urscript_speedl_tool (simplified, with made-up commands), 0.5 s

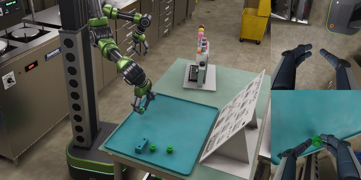R 32 815 1185, -2 100 -2, -72 -3 -69, 19, tips 0 -17 145, 12 19 146, -12 19 146. L 45 862 1942, 19 98 -4, -96 19 20, 20, tips 0 19 145, 12 -18 147, -12 -18 147. Base. Camera 1772, 0 51 86, 100 0 0

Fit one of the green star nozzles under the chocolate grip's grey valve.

right: speedl(in_tool([0.003, -0.077, -0.072, -0.01, 0.01, 0.09]), a=5)
right: rq_move(247)
right: set_thumb([0.000, 0.000, 0.000])
right: set_index([0.000, 0.000, 0.000])
right: set_middle([0.000, 0.000, 0.000])
left: speedl(in_tool([0.000, 0.000, 0.000, 0.00, 0.00, 0.00]), a=5)
left: rq_move(213)
left: set_thumb([0.000, 0.000, 0.000])
left: set_index([0.000, 0.000, 0.000])
left: set_middle([0.000, 0.000, 0.000])
set_base([0.000, 0.000, 0.000])
